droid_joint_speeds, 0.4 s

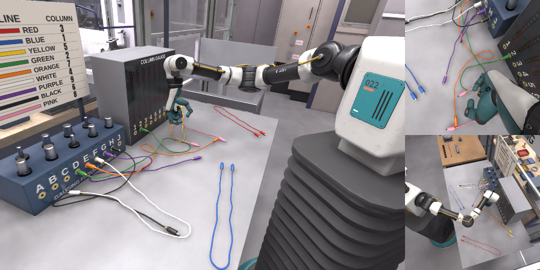R joints 16 64 86 81 -103 15, 350 -500 112, -58 38 -72, 77 0 -63, 11, tips 18 29 107, 18 65 108, 7 43 74, -10 40 66, -21 39 60. Torso joints 370. Base. Camera 630 297 515, -36 -80 -48, -93 37 8

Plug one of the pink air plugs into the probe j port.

[-0.13, 0.10, -0.07, 0.35, 0.15, -0.71, 0.89, 0.000, 0.000, 0.000, 0.000, 0.000, 0.000, 0.000, 0.000, 0.000, 0.000, 0.000, 0.000, 0.000, 0.000, 0.000, 0.000, 0.000, 0.000, 0.000]
